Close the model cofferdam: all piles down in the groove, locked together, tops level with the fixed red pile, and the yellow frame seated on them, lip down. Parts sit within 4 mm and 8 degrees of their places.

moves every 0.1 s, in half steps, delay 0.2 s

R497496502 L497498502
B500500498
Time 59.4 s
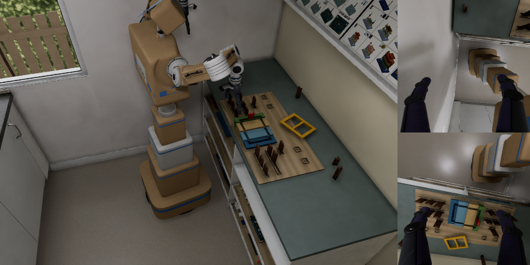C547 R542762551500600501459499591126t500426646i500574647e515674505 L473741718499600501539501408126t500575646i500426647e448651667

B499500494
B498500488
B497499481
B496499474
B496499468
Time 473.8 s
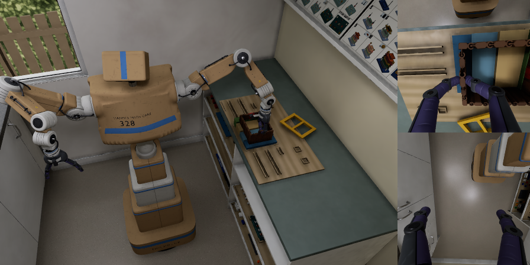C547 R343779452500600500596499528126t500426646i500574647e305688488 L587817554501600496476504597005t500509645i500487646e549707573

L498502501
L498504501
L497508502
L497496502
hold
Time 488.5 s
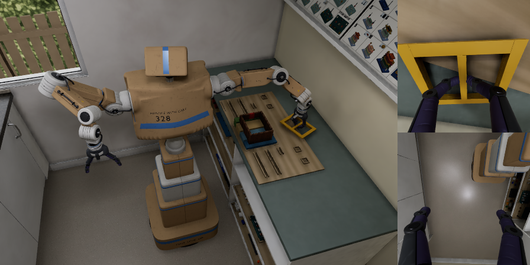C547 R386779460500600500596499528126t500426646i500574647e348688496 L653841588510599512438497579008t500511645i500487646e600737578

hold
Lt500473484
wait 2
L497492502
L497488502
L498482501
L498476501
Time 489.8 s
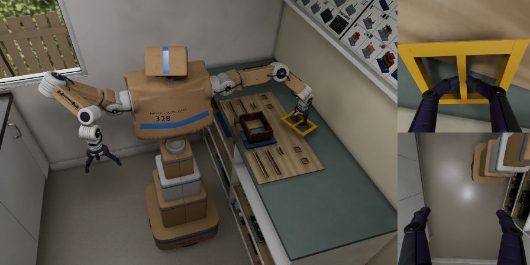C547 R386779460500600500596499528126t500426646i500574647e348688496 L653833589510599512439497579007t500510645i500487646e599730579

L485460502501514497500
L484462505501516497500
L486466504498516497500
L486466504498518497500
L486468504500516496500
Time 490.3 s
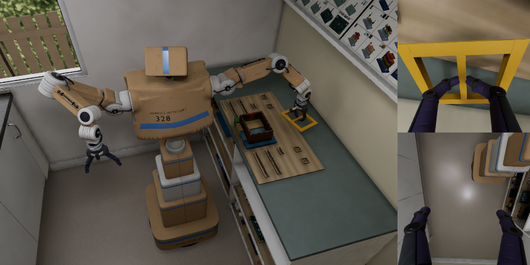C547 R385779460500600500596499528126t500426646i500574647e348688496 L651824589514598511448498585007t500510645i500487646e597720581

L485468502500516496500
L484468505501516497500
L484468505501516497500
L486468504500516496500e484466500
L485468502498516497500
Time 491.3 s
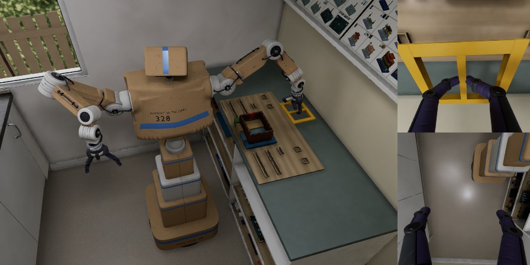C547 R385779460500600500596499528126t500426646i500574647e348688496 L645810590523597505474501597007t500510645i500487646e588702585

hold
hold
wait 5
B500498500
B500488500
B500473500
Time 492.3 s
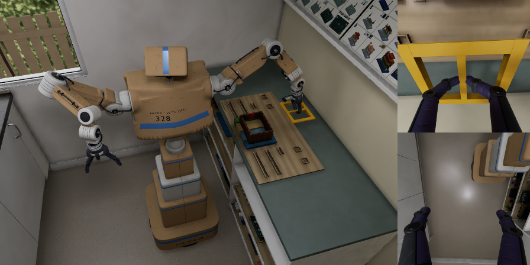C547 R386779460500600500596499528126t500426646i500574647e348688496 L645810590523597505475501597007t500510645i500487646e588701585

L490490499501500497500 B500459499
B499448499
B499444499
B500444499
B500448499
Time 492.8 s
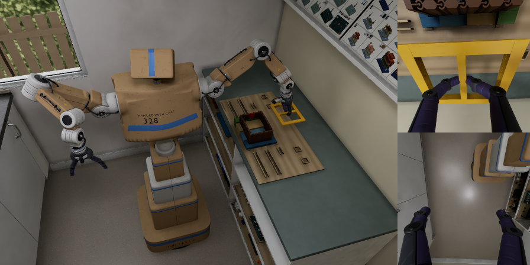C547 R366779455501600501596499528126t500426646i500574647e331689492 L625809584524597505475501597007t500510645i500487646e571699581

B500457499
B500469499
B499485500
R505496504
hold
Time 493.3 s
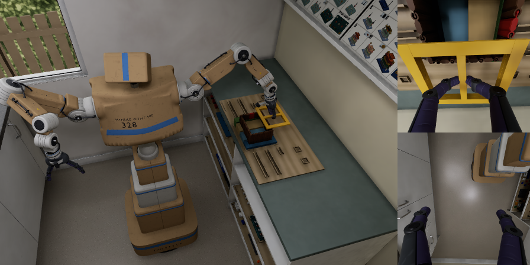C547 R344780449501600501596499527126t500426646i500574647e309688486 L604809578524597505476501597007t500510645i500487646e549701574

hold
hold
hold
hold
hold
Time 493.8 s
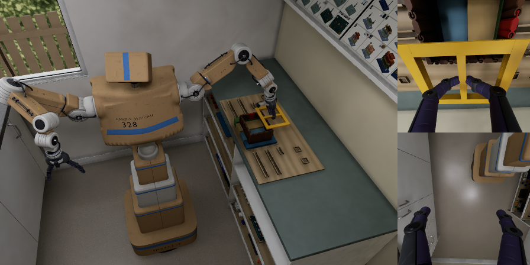C547 R345779450500600501596499528126t500426646i500574647e307688486 L605810578524597505476501597007t500510645i500487646e547701574

hold
hold
hold
L484494500
L471494498
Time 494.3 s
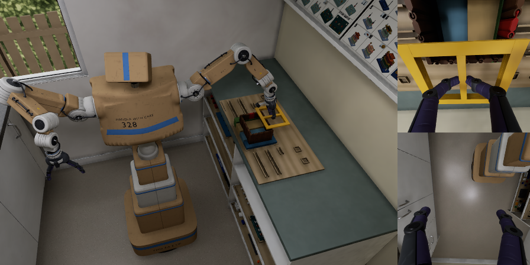C547 R345779450500600500596499528126t500426646i500574647e307688486 L605810578524597505476501597007t500510645i500487646e547701574

L459496497
L450498494497500499500
L446498495
L443498494
L448504494
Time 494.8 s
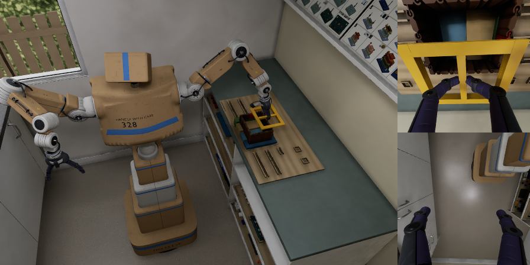C547 R345779450500600500596499528126t500426646i500574647e307688486 L596810577524597504476502597007t500510645i500487646e544697576

L450510494
L460514496t500474486i500539474
L474512499
L487506501
hold
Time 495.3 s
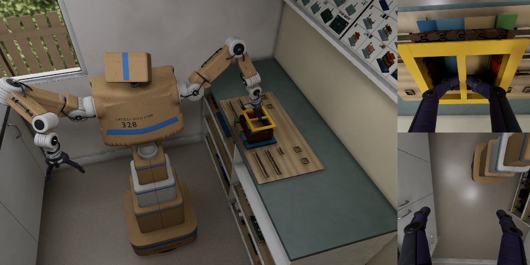C547 R345779450500600501596499528126t500426646i500574647e307688486 L584813575524597504476502597007t500510645i500487646e541695578

hold
hold
L498496501
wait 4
L496500500
L493502500
L493502500
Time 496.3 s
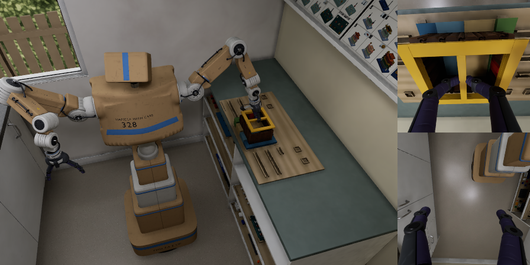C547 R345779450500600500596499528126t500426646i500574647e307688486 L583814575524597504476502597007t500510645i500487646e542695578

L495502499
L496502500
L497502502
hold
hold
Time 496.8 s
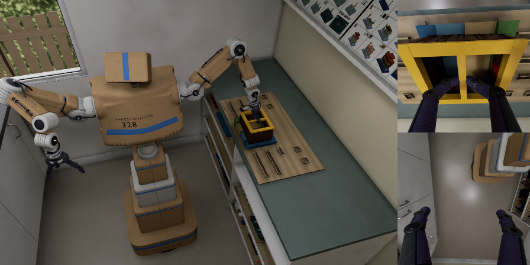C547 R345779450500600501596499528126t500426646i500574647e307688486 L582815575524597504476502597007t500510645i500487646e542696578

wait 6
L498498501502500499500
hold
hold
L497498502
L497500502
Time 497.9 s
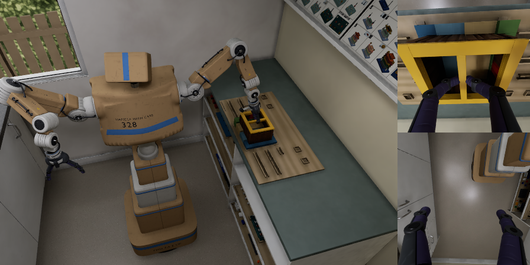C547 R345779450500600501596499528126t500426646i500574647e307688486 L582816575524597505476501597007t500510645i500487646e543696578

hold
L499500503
L498500501
L498500501
L498500501
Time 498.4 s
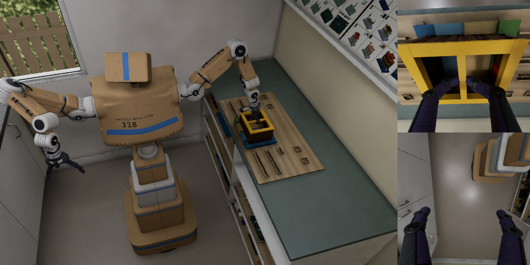C547 R345779450500600500596499528126t500426646i500574647e307688486 L582817575524597505476501597007t500510645i500487646e543697578

L497500502
L497500502
L498500501
L498500501
L498502501
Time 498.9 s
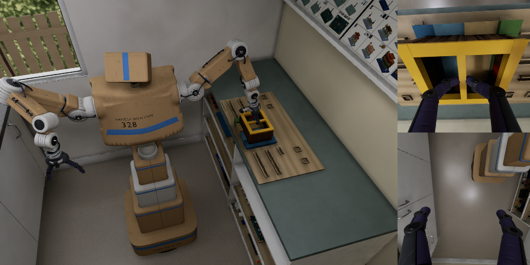C547 R345779450500600500596499528126t500426646i500574647e307688486 L582818575524597505476501597007t500510645i500487646e544698578

hold
L498500501
L497500502
hold
L499502503t500475484i500535477
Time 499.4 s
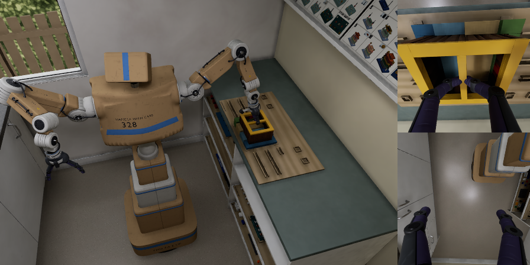C547 R345779450500600500596499528126t500426646i500574647e307688486 L582819575524597505476501597001t500508645i500490644e544698578

hold
L498498501
L498496501t500476485
hold
hold
hold
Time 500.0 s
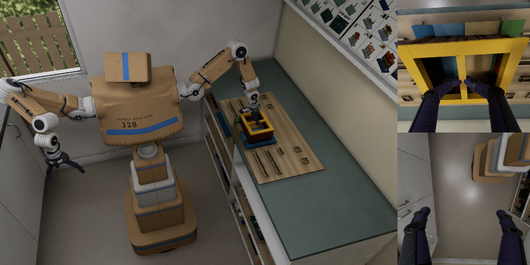C547 R345779450500600501596499528126t500426646i500574647e307688486 L582819575524597505476501597001t500507644i500490644e544698578

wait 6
Lt500478487i500533479
L497498502t500490495i500516493
Lt500501500i500499500
L498500501t500504500i500498500
Lt500507500i500494500
Lt500517501i500484501
Lt500516501i500484501
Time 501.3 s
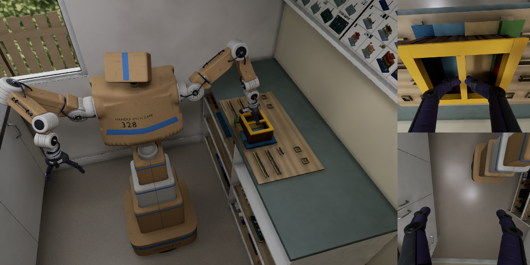C547 R345779450501600501596499528126t500426646i500574647e307688486 L582819575524597505476501597006t500511644i500488645e545699578

Lt500510501i500491501
hold
hold
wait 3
L497492502
L497486502
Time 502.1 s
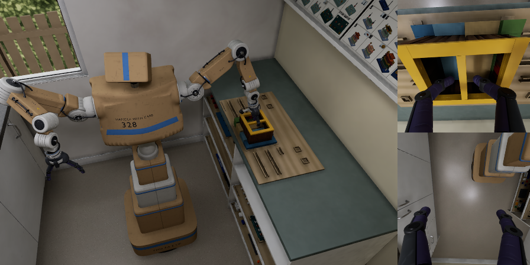C547 R345779450500600500596499528126t500426646i500574647e307688486 L582819575524597505476501597036t500526646i500474646e545699578

L494478501
L493472500
L493466500
L491464501
L491464501
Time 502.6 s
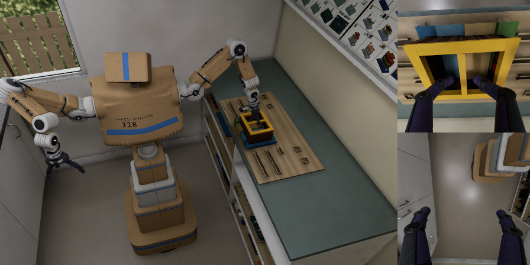C547 R345779450500600500596499528126t500426646i500574647e307688486 L582814574524597505476501597036t500526646i500474646e542696578

L494468501
L496478500
hold
hold
hold
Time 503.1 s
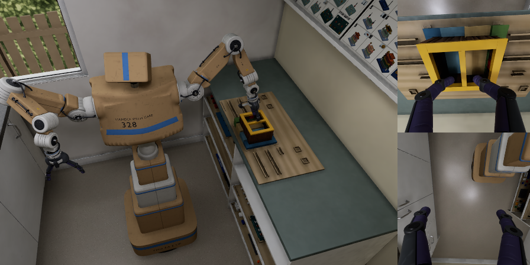C547 R345779450500600500596499528126t500426646i500574647e307688486 L580807574524597505476501597036t500526646i500474646e537690577

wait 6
L497486502t500508500i500492500
L491472501t500520500i500480500
L487460498t500531500i500469500
L484452496t500536500i500463500e464470502
L479450496499500503500t500530500i500469500e453496558
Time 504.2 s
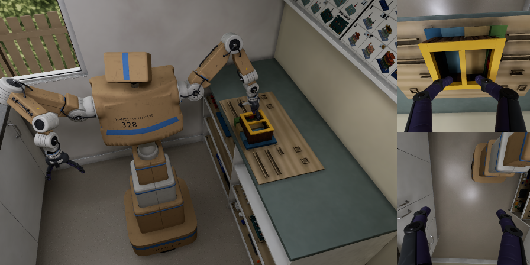C547 R345779450500600500596499528126t500426646i500574647e307688486 L580805574524597505476501597051t500535646i500467646e535688577

L476450495498500508500t500517499e449542618
L470454497497500511500e463566619
L467456496496498514500t500501500e478560580
L465458493497498515500e490542546
L465460488497500515500e496530528
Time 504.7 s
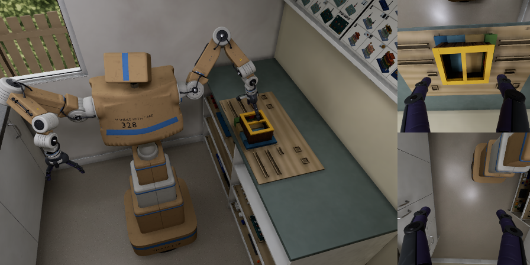C547 R345779450501600501596499528126t500426646i500574647e307688486 L574793572520598503476502597126t500574646i500426647e524691595

L472466491496500514500e499516514
L479478496497500511500e501508506
L487488498
hold
L498498501501500502500
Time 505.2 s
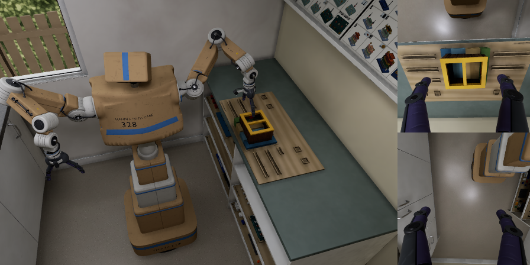C547 R345779450501600501596499528126t500426646i500574647e307688485 L566784570509600500475502597126t500575646i500426647e521698603

hold
hold
hold
hold
hold
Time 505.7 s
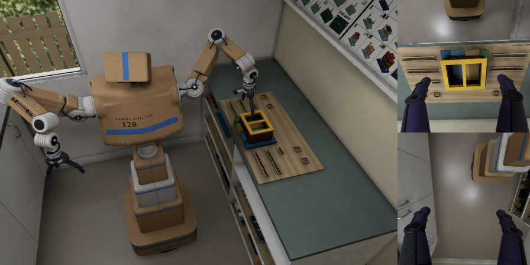C547 R345779450501600500596499528126t500426646i500574647e307688486 L565784570508600501475501597126t500575646i500426647e522698603

hold
hold
hold
hold
hold
